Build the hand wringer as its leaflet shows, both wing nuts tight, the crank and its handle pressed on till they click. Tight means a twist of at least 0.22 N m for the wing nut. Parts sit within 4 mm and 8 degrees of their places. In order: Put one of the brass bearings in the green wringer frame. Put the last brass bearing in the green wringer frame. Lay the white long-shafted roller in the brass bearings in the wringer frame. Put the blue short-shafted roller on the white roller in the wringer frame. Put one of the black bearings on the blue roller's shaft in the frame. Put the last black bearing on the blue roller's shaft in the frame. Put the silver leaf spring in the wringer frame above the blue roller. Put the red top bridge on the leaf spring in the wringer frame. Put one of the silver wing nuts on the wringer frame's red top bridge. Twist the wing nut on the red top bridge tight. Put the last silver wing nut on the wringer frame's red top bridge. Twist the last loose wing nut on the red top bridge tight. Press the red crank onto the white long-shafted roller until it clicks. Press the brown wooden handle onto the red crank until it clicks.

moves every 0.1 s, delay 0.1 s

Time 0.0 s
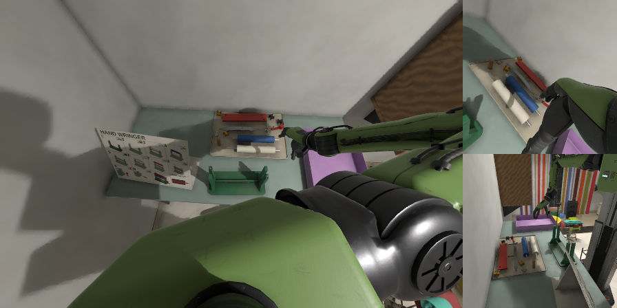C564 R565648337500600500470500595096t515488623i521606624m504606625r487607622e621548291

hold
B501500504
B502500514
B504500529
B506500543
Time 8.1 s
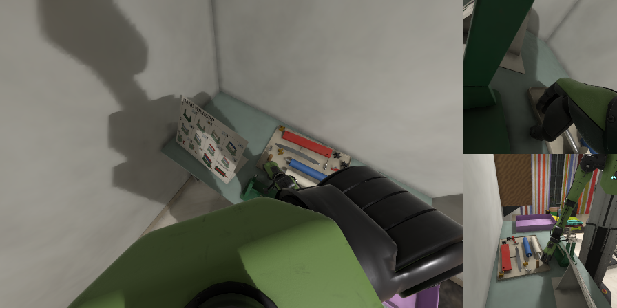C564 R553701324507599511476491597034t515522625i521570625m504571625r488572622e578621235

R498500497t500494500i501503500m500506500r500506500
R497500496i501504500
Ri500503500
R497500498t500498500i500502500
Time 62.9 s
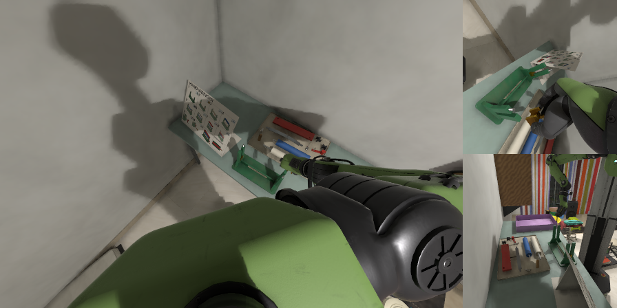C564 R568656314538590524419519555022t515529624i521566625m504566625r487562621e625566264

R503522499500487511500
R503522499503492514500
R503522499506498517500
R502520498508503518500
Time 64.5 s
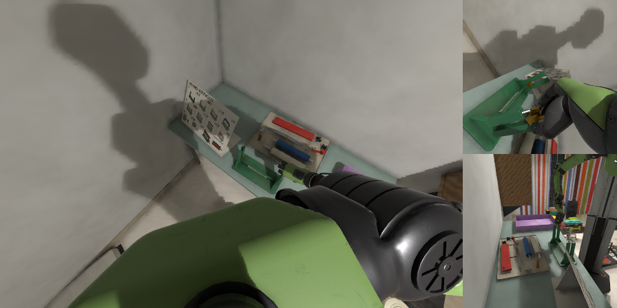C564 R568672315510590542412488546022t515529624i521566625m504566625r487562621e619582242

R499505499503501500500
R500506499502501500500
R500506499502502500500
R499506499502502500500
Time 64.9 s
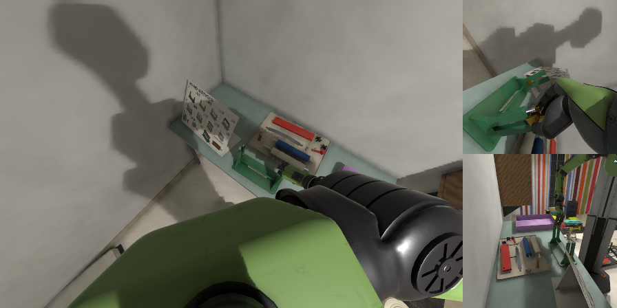C564 R568675315510589545413486547022t515529624i521566625m504566625r487562621e616586238

R499506499502502499500
R500505500
R500505500501501500500
R499503500501501500500
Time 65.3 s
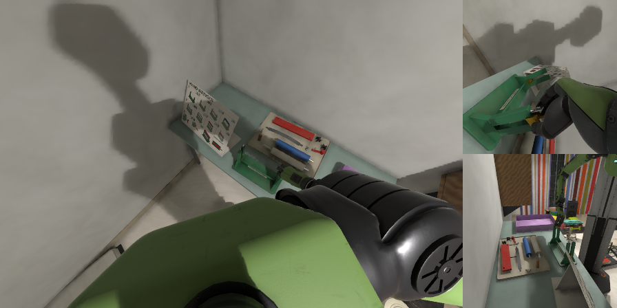C564 R568677315512587547414485549022t515529624i521566625m504566625r487562621e613590235

hold
R500500500
hold
hold
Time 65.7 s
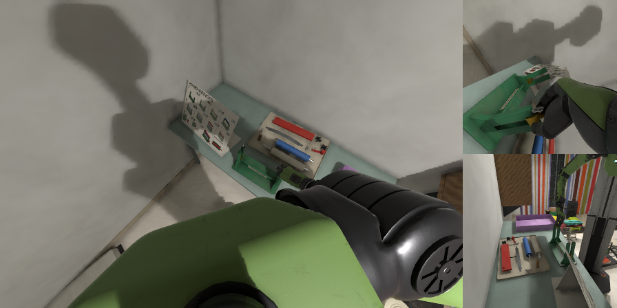C564 R568678315512587548414485549022t515529624i521566625m504566625r487562621e611591234

R500501500502498498500t499509497i500495499m500497499
R499503499504496495500
R499504499506495493500t499508498
R499505499508494493500i500496499
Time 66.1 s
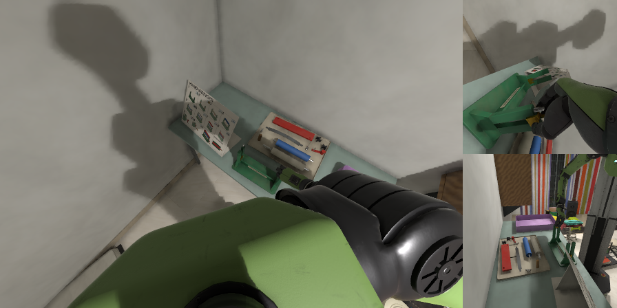C564 R568679314515584552412487545022t514529624i521566625m504566625r487562621e611592233

R500507499509493493500t500507498
R500509499510494494500
R500512498511495496500
R500514498511497496500t499507498
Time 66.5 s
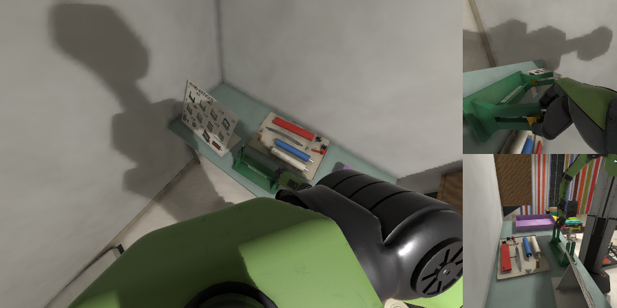C564 R568682315516574565407490535023t515529624i521566625m504566625r487562621e606596229

R500518499509500497500
R500522499507502498500
R499524499505504498500
R499524500503504499500
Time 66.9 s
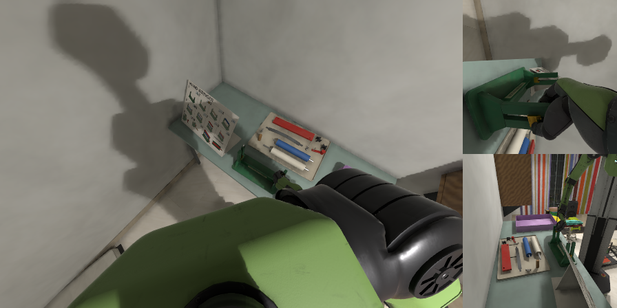C564 R568690314520564574407489534023t515529624i521567625m504567625r487562621e596605225

R499523500502504499500
R499522500501504499500
R499518500500503500500
R499513500499503500500
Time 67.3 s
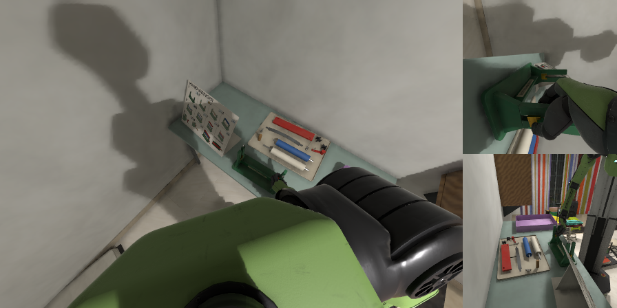C564 R568700314525562574409489540023t514529624i521567625m504566625r487562621e586613226

R500509500498503501500
R500506500497503501500
hold
hold
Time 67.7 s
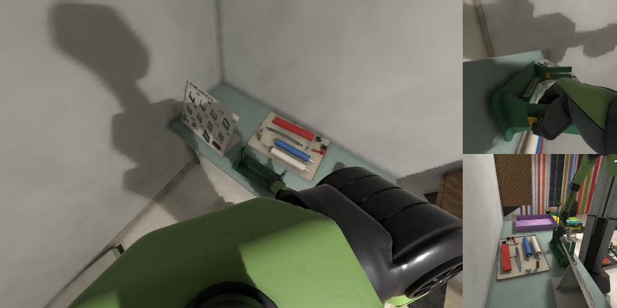C564 R568704314527564571411489544023t514529624i521566625m504566625r487562621e583615228

R500500500500500501500
hold
R500500500500500500500
Rt501505499i500497499m501497499
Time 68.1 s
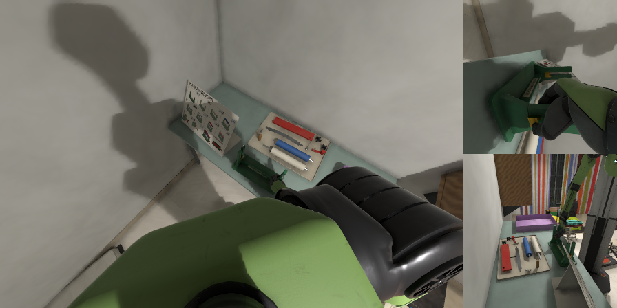C564 R568704314527565571411489544023t514529623i521566625m504566625r487562621e583615228

Rt500502500i500499500m500499500
Rt500499500i500501500m500501500r500501500
Rt500498500i500502500m500502500r500502500
Rt500497500i500503500m500503500r500504500
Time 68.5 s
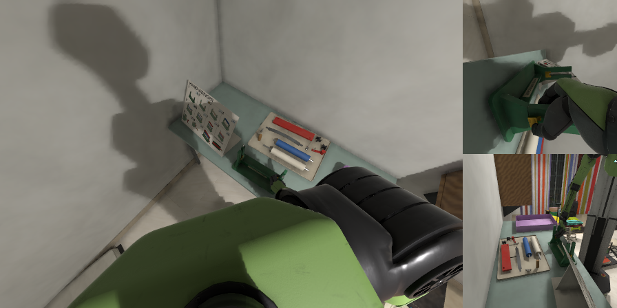C564 R568704314527565571411489544025t514527624i521567625m504567626r487562621e583615228

Rt500496500i500504500m500504500r500505500
Rt501490500i500509500m500510500r500511500
Ri500508500r500511500
Rt501493500r500510500
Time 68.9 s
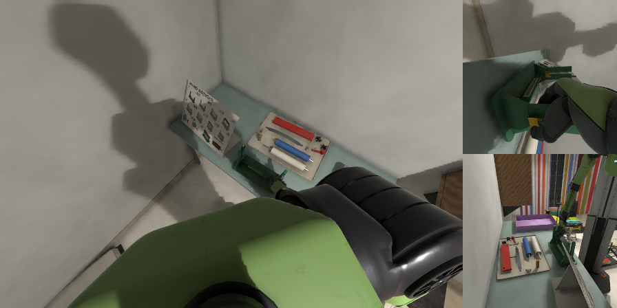C564 R568704314527565571411489544040t514520624i521575625m504575626r487571621e583615228

hold
hold
hold
R500499499
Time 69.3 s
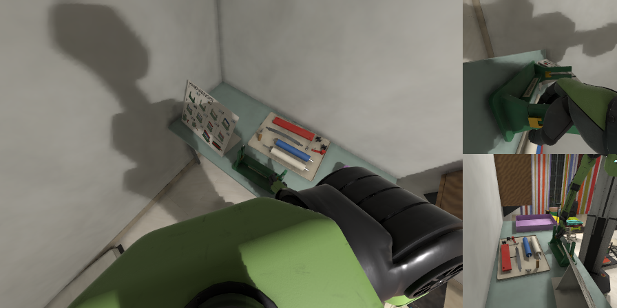C564 R568704314527565571411489544048t515516624i521578625m504579625r487579621e583615228

R497496493500499500500
R495492486500498501500
R493489480499498501500
R492486478499498501500
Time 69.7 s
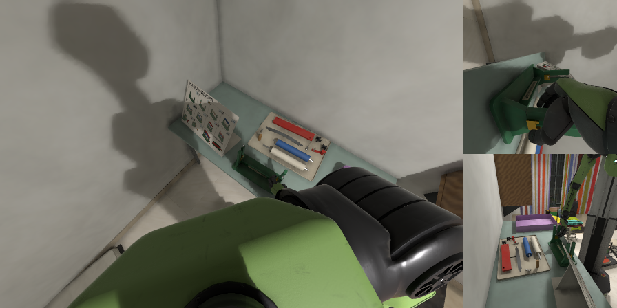C564 R566702310525565572410488542048t515516624i521578625m504579625r487579621e584614225

R492478477496498504500
R494468479492499507500
R500458492487497507500
R505452506484495506500
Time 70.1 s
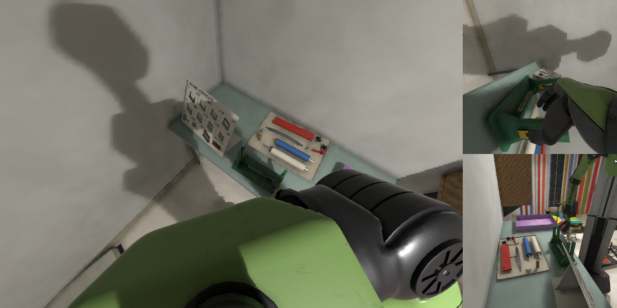C564 R563691301518573565410486541048t515516624i521578625m504579625r487579621e591604217

R507454513484492502500
R507461516485489498500
R507468521486490493500
R509473525488493489500
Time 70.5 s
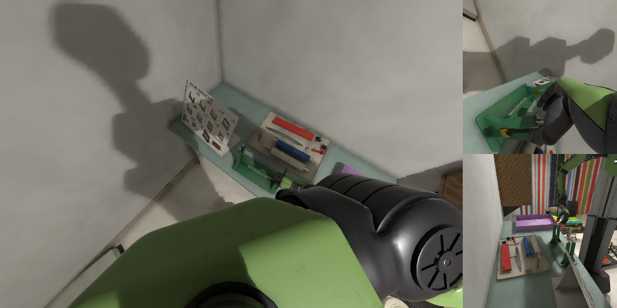C564 R566672306511587547405495531048t515516624i521578625m504579625r487579621e616583233

R511479530491502490500
R514484534494514493500
R514490533498522497500
R513495527501525501500
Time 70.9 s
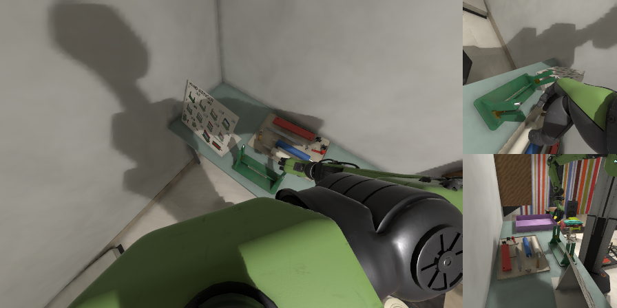C564 R572664319526591534409511540048t515516624i521578625m504579625r487579621e625567261

R512498523502526504500
R511499521503526505500
R510500521503525505500
R509501522503525506500
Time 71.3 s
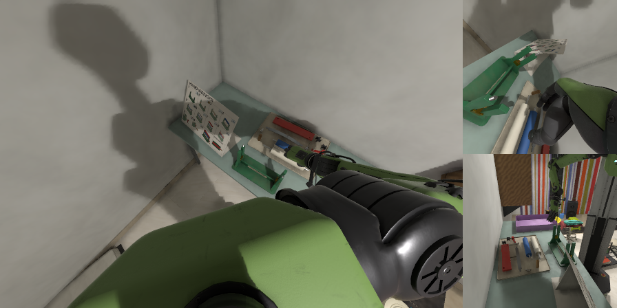C564 R577663329532592524431505572048t515516624i521578625m504579625r487579621e623573260

R509501521503525507500
R510501520503525507500
R510502520503524507500
R509503520504524508500
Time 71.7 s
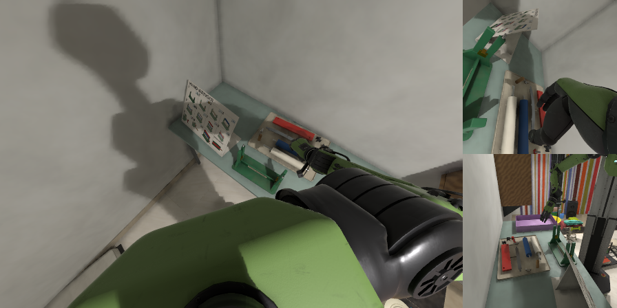C564 R582664337530594516463496593048t515516624i521578625m504579625r487579621e619583256

R509505520503524508500
R509505520503524508500
R509506519503525508500
R509507518502525508500
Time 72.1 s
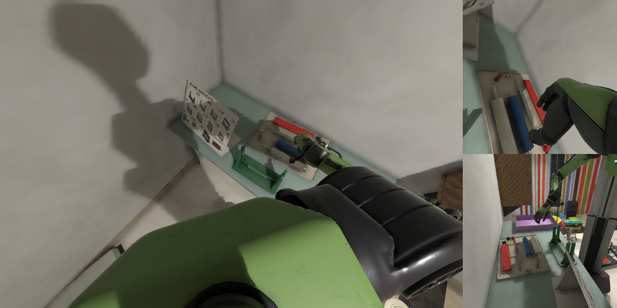C564 R586666345522597510501489599048t515516624i521578625m504579625r487579621e613594256

R509509517502524508500
R509510516502524508500
R509511514501524508500
R508512513501524508500
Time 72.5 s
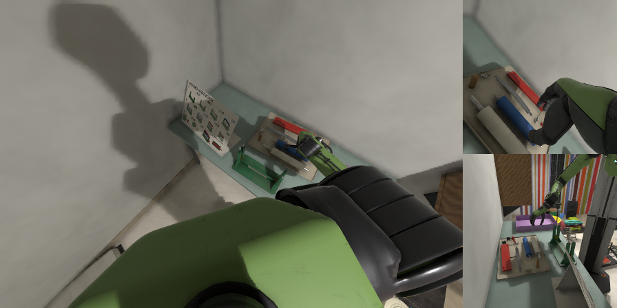C564 R589671352512599506539490591048t515516624i521578625m504579625r487579621e604605259

R505509509500517506500
R502503503500507502500
hold
hold
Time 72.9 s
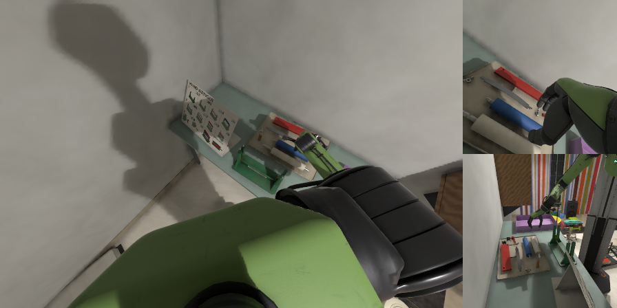C564 R591674354506600504558493582048t515516624i521578625m504579625r487579621e598611263

hold
hold
Rt500499501i500501501
Rt500495501i500506501m500502500r500498499
